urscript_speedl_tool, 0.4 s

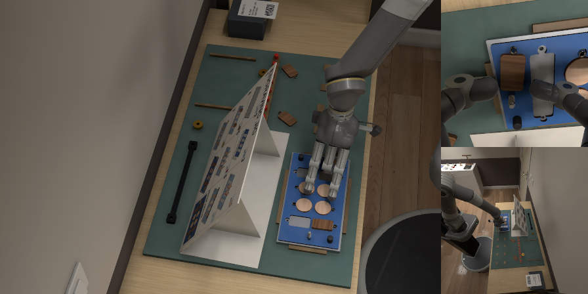R 228 1431 1087, -1 100 -3, -36 -3 -93, 32, tips 0 -29 158, 30 125 157, 0 26 160, -30 125 157. Base. Camera 1487, -3 78 62, 100 4 0

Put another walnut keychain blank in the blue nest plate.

speedl(in_tool([0.001, -0.005, 0.038, 0.00, 0.00, 0.00]), a=5)
rq_move(200)
set_thumb([0.000, 0.000, 0.000])
set_index([0.000, 0.000, 0.000])
set_middle([0.000, 0.000, 0.000])
set_ring([0.000, 0.000, 0.000])
set_base([0.000, 0.000, 0.000])
